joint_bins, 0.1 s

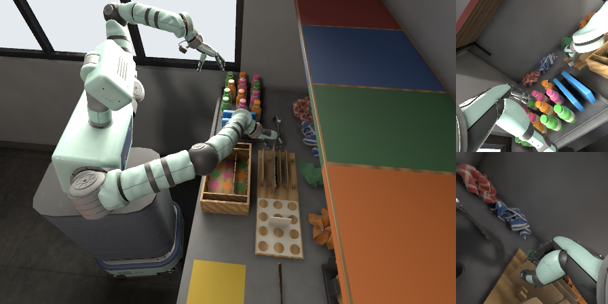R joints 116 13 -100 59 -148 79 -106, 692 84 842, 26 -4 -96, 95 -16 26, 12, tips 13 27 104, 17 51 106, 4 52 105. L joints 52 134 -17 123 133 -66 53, 446 341 1051, 0 0 -100, -100 0 0, 81, tips 13 10 103, 18 -89 104, 3 -90 105. Torso joints 127. Base. Camera 455 -589 1645, 5 63 -77, 100 -6 1

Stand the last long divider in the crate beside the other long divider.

129 129 126 131 128 128 131 36 128 128 128 128 128 128 128 128 128 127 128 128 128 127 128 128 255 128 128 128 128 128 128 128 128 128 128 128 128 128
